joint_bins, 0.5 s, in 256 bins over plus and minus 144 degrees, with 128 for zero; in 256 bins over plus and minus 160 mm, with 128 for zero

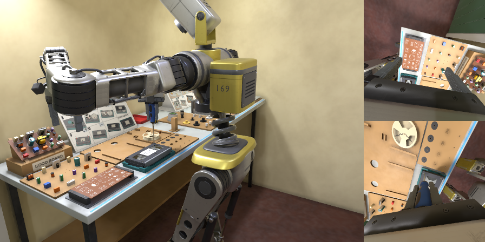R joints 74 20 -79 119 -101 102 156, 316 -22 964, 0 0 -100, -86 -51 0, 25. L joints 70 86 -58 119 95 -102 -58, 335 383 1042, 0 0 -100, 100 0 0, 110. Torso joints 441. Base. Camera -421 881 1304, 52 -80 -30, -84 -54 -2

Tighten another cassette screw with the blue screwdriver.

133 129 123 128 131 123 75 35 128 128 128 128 128 128 128 255 128 128 128 128
